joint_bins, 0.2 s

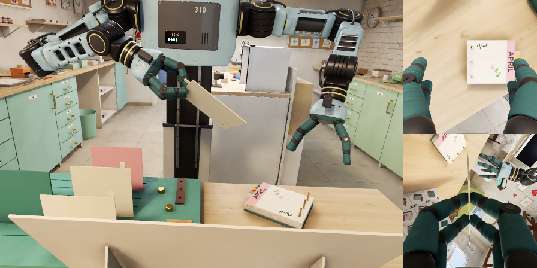R joints 38 50 -49 127 -96 47 122, 407 6 320, 17 86 -49, -48 50 72, 0, tips 18 -6 129, 19 5 130, -19 5 130, -19 -6 130. L joints 67 92 -91 119 -99 44 -95, 426 348 180, 36 -23 -91, -54 -84 0, 112, tips 18 66 131, 19 -66 131, -19 -66 131, -19 66 131. Torso joints 834. Base. Camera 1062 40 441, -94 2 -33, 0 100 4

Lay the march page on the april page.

99 115 120 133 69 104 171 0 128 128 128 128 128 128 128 128 128 128 128 128 128 128 128 128 128 128 128 255 128 128 128 128 128 128 128 128 128 128 128 128 128 128 128 128
